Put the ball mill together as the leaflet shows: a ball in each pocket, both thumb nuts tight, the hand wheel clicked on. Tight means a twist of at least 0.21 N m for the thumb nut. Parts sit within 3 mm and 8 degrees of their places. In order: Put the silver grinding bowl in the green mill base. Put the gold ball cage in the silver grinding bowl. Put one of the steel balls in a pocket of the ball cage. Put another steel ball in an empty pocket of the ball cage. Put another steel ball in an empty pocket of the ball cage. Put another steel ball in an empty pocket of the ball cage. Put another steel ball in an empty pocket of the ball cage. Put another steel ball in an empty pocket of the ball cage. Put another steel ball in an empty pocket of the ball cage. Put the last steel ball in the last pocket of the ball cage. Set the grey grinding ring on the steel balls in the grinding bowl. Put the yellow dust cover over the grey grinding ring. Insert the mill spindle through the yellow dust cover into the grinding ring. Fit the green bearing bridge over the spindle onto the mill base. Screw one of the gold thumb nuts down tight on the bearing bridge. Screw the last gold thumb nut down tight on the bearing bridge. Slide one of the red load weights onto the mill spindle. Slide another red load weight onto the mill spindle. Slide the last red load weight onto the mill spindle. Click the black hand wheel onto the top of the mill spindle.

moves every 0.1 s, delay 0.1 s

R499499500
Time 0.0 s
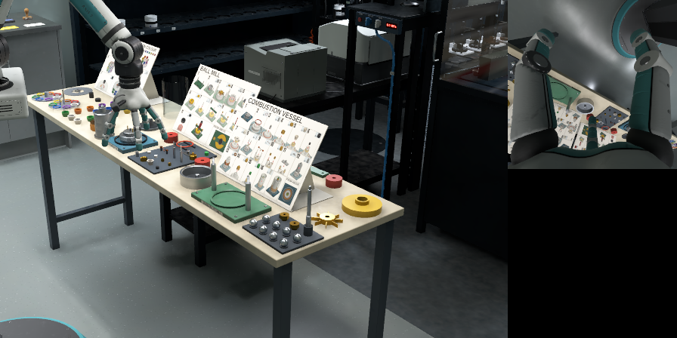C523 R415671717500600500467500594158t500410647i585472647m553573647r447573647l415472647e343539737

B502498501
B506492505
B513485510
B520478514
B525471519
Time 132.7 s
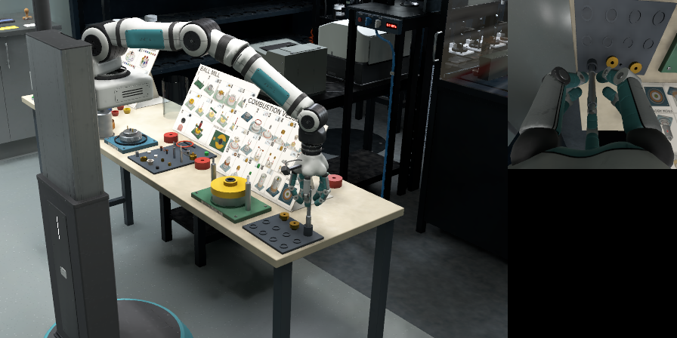C523 R544716704500600500526500597032t500478647i522493647m515521647r486519647l476492647e463604745

R499508500t500506500i494502500m497495500r504495500l505502500
Rt500506500i494502500m497495500r504495500l505502500
Rt500506500i494502500m496495500r504495500l505502500
R498499501t500506499i494502499m496495499r504495499l505502499
Rt500506499i493502499m496495499r504495499l505502499
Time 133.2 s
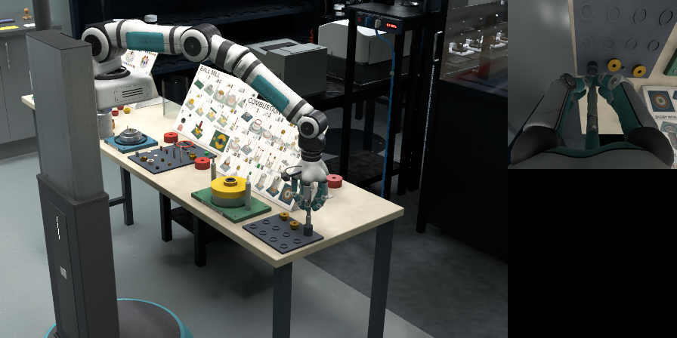C523 R544720704500600500526500597014t500487647i514495648m510514647r491512647l483495647e464608745

Rt500504500i494502499m496495500r504495499l505501500
Rt500500499i498500499m497496500r501499499l504501500
Rt500500499m500500499l504501500
Rl505502500
Rt500505497i493503496m496494496r504494496l505501497
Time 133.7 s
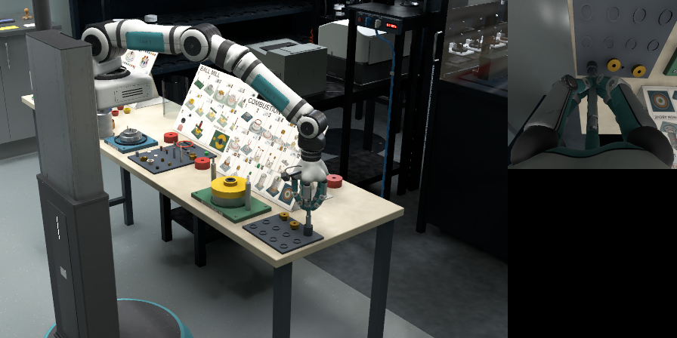C523 R544720704500600500526500597010t500488647i512496648m508511647r492511647l488496647e464608745

Rt500512493i482506489m489485490r511485490l514505490
Rt500516490i476508484m485480485r514480485l520506485
Ri478508485m486482486
Rr514482486
Rm487483487l519507486
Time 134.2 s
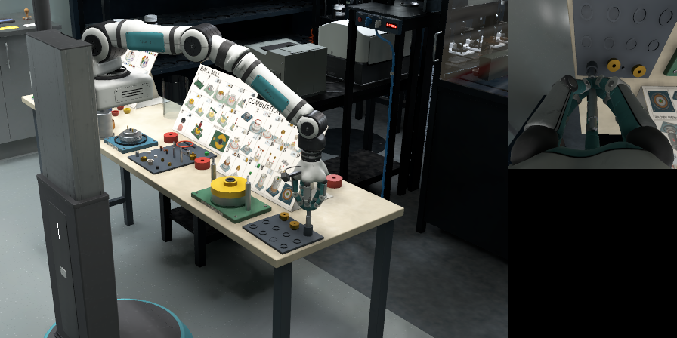C523 R544720704500600500526500597006t500490646i510496647m507509646r493509647l489496646e464608745

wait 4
R499497500
hold
hold
hold
R498488500
R498475501
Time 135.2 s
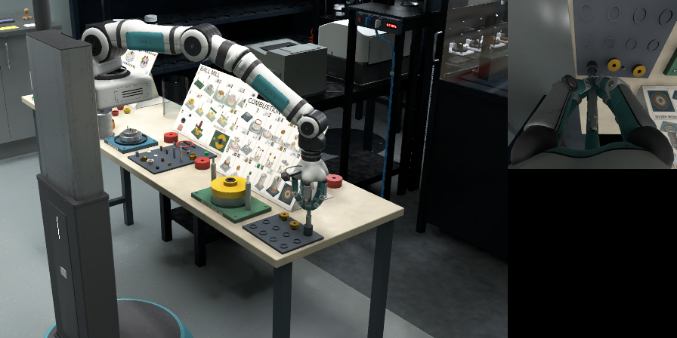C523 R544719704500600500526500597006t500489646i510496647m507509646r493509647l489496646e464608745

R497463505t500516490i478508484m487482485r515481484l521508485
R493458513t500518489i476509482m485480483r516479482l523508483
R487461527t500520487i473510479m483478480r518477479l526509480
R481470539t500521486i472510478m482477479r519476477l527509478
R477478544
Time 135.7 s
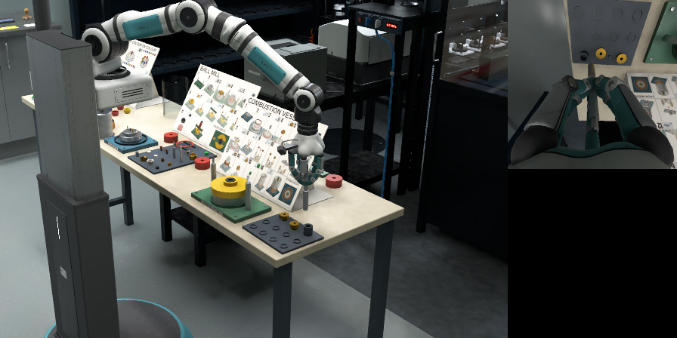C523 R540701713500600500526500597006t500490646i510497647m507509646r493509647l490497646e461588749

R473484544
R469488543
R466490541
R463492539
R459494536
